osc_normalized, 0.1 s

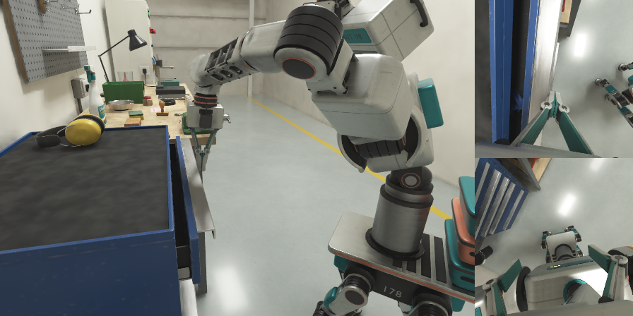R 360 43 1200, -6 0 -100, 0 -100 0, 144. L 571 458 920, 7 8 -99, -74 -66 -10, 0. Camera 80 1063 1248, 48 -80 -37, -85 -52 1

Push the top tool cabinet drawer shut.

[0.000, 0.000, 0.000, 0.000, 0.000, 0.000, -1.00, 0.007, 0.006, 0.000, 0.000, 0.000, 0.000, 1.00]
